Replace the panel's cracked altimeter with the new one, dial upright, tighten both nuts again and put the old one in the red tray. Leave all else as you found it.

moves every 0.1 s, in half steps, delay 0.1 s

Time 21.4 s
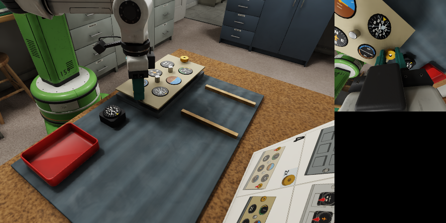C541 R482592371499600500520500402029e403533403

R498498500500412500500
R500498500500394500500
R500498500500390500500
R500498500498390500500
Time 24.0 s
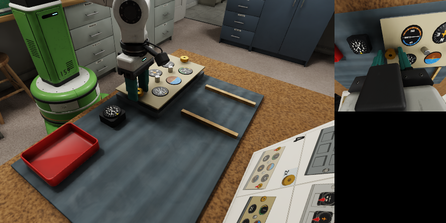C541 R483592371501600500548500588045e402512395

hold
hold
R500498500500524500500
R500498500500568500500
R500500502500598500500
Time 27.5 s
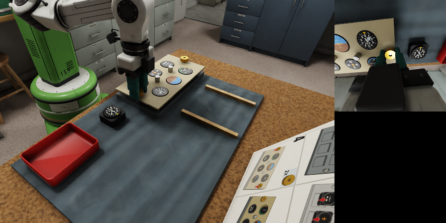C541 R482592371499600500452500412029e408548411

hold
hold
R500500500500500500505
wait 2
R500500500500490500500
R500500500500452500500
R500500500500414500500
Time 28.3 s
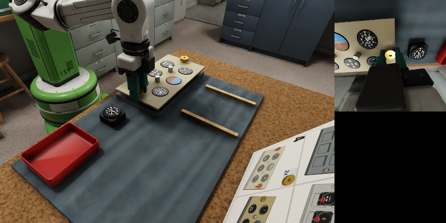C541 R482592371500600500458500409028e408547411

R500500500500398500500
R500500500500394500500
R500500500500394500500
R500500500500394500500
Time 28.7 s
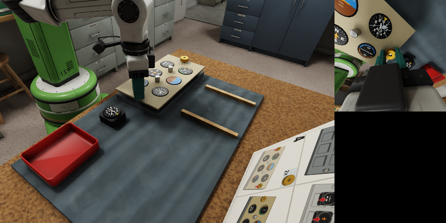C541 R482592371500600499532500405028e405540406

R500500500500394500500
R500500500500394500500
R500498500498394500500
R500498500498396500500
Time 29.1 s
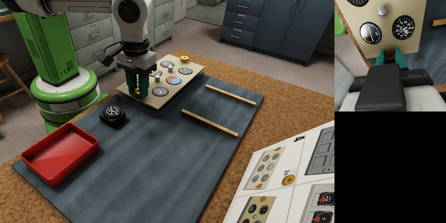C541 R483592371500600500590500456028e402532402

R500498500498396500500
R500498500500394500500
R500498500500394500500
R500498500498394500500
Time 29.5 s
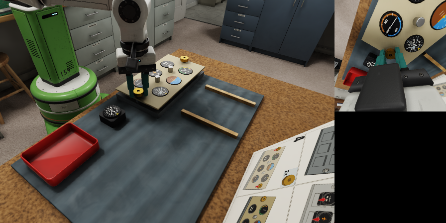C541 R483592371501600500595499532028e401525399

R500498500498394500500
R500498500500404500500
R500498500500442500500
R500498500500480500500
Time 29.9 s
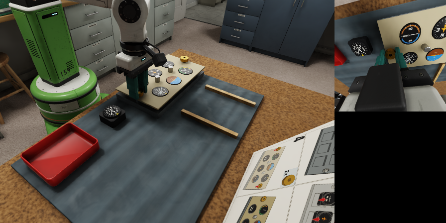C541 R483592371501600500551500586028e401518397

hold
hold
R500496500
hold
hold
R500500500500500500516
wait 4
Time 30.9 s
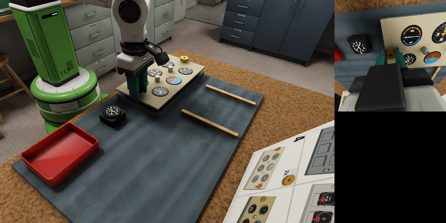C541 R483592371501600500548500588029e401517397

hold
hold
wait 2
R500498500500524500500
R500498500500568500500
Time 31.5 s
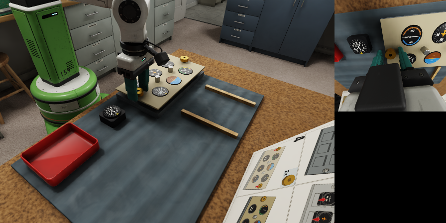C541 R483592371501600500548500588044e401517397

R500500502500598500500
R500500502500608500500
R500500500500610500500
R498500498500610500500
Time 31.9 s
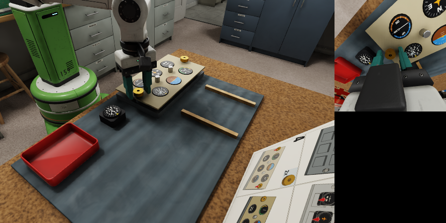C541 R483592371501600499590499543044e401524399

R498500500500610500500
R500500500500610500500
R500500500500610500500
R500500500500610500500
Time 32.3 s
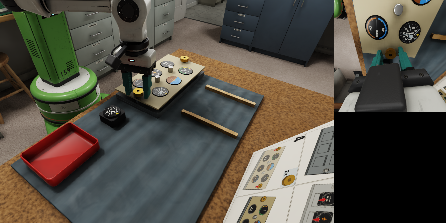C541 R482592370501600499593499463044e402533403

R500500500500608500500
R502500500500608500500
R502500500500610500500
R500500500502610500500
